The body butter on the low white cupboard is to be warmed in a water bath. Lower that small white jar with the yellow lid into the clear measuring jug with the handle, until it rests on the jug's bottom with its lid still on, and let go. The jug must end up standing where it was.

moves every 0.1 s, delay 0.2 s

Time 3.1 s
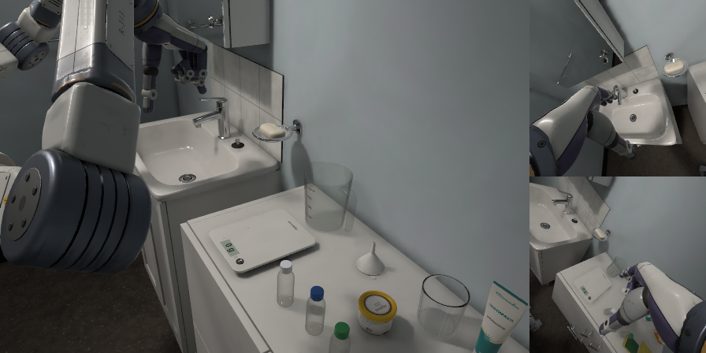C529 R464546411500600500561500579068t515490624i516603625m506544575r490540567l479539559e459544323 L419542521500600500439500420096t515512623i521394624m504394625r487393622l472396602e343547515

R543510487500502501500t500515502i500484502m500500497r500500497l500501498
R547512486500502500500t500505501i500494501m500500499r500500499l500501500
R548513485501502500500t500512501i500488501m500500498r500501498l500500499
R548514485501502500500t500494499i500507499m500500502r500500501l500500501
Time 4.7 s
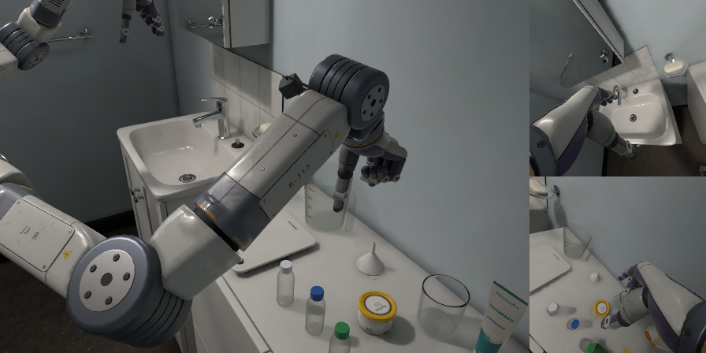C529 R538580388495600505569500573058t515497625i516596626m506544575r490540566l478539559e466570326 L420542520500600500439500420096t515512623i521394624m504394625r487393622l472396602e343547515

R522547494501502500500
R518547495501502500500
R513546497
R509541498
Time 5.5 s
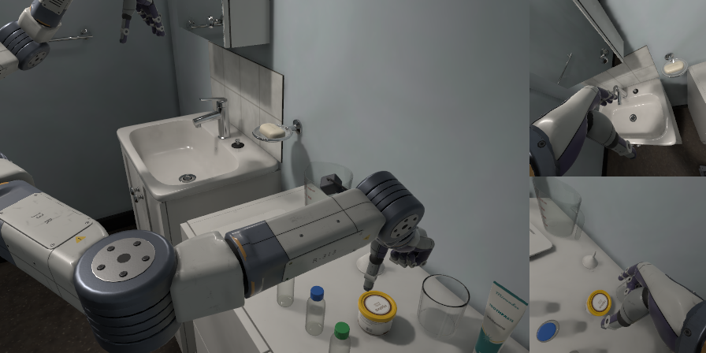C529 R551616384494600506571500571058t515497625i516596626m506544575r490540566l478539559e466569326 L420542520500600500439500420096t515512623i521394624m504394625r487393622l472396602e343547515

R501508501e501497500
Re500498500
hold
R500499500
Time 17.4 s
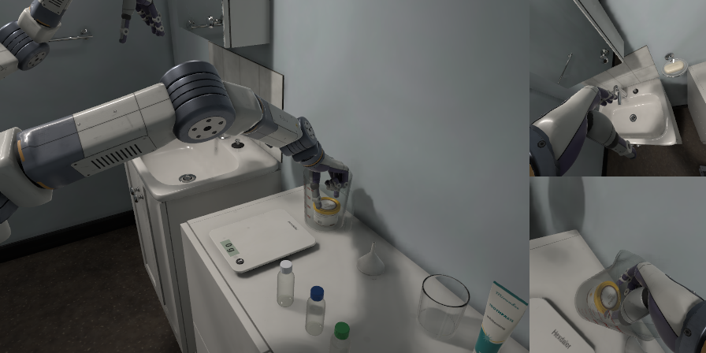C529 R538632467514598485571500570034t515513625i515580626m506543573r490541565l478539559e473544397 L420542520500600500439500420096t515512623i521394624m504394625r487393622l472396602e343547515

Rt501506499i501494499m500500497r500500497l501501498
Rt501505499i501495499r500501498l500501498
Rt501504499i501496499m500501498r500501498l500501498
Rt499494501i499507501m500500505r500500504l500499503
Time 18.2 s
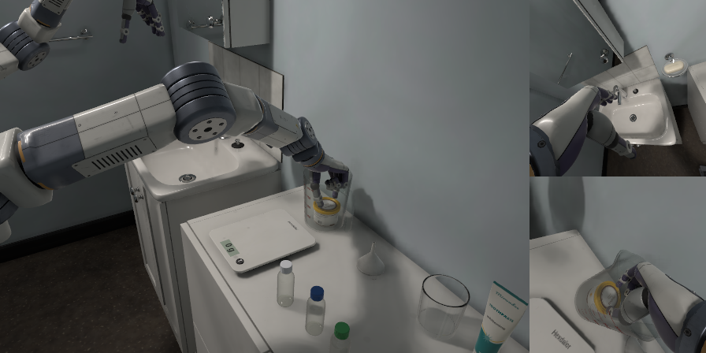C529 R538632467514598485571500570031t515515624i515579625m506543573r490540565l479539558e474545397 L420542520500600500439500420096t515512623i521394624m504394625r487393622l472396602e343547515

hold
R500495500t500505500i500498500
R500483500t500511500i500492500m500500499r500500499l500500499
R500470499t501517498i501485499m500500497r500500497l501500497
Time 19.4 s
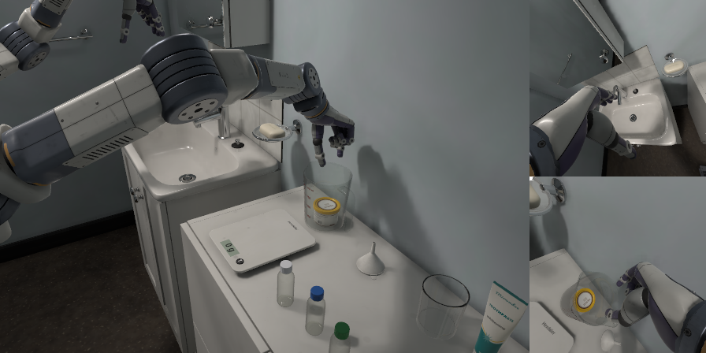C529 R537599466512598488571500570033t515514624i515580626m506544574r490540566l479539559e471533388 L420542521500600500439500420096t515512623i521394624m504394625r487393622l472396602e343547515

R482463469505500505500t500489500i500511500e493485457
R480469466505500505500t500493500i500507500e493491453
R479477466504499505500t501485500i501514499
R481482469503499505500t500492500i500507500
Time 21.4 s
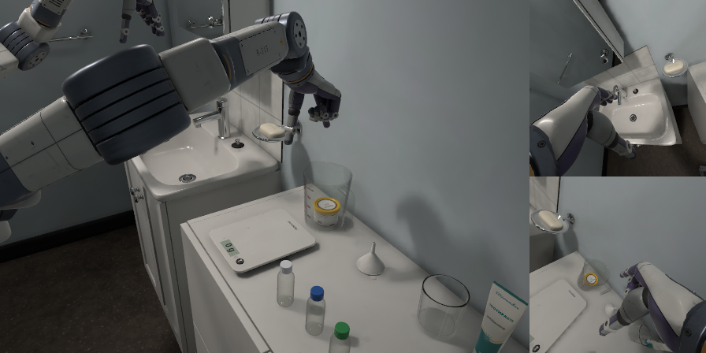C529 R521573439500600500571500570072t515488623i515605624m506544574r490540566l479539559e465528348 L420542520500600500439500420096t515512623i521394624m504394625r487393622l472396602e343547515

hold
hold
hold
hold
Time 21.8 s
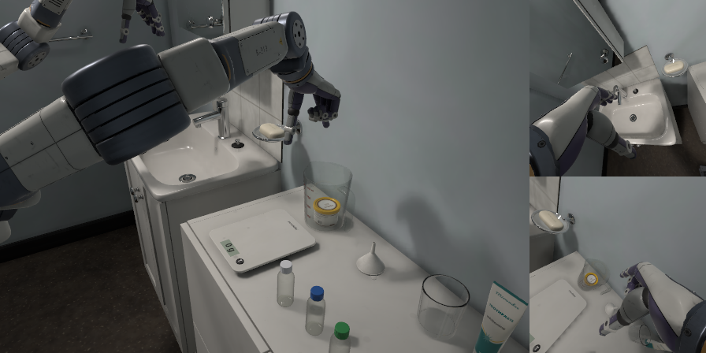C529 R520573439500600500571500570072t515488623i515605624m506544574r490540566l479539559e465528348 L420542520500600500439500420096t515512623i521394624m504394625r487393622l472396602e343547515

hold
hold
hold
hold
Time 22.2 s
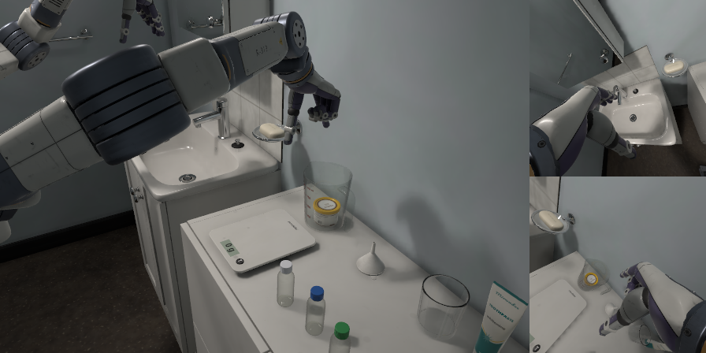C529 R520573439500600500571500570072t515488623i515605624m506544574r490540566l479539559e465528348 L420542520500600500439500420096t515512623i521394624m504394625r487393622l472396602e343547515

hold
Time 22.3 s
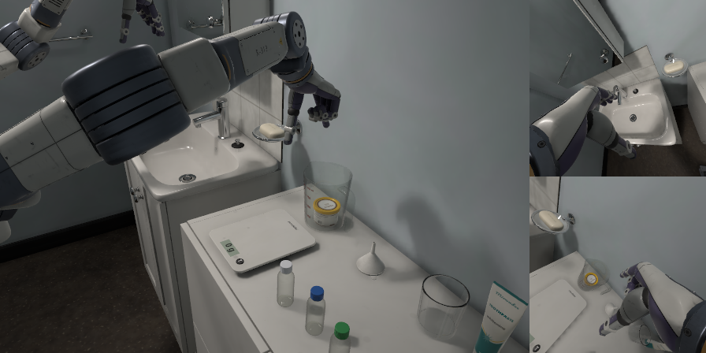C529 R520573439500600500571500570072t515488623i515605624m506544574r490540566l479539559e465528348 L420542520500600500439500420096t515512623i521394624m504394625r487393622l472396602e343547515

hold
hold
hold
hold
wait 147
done
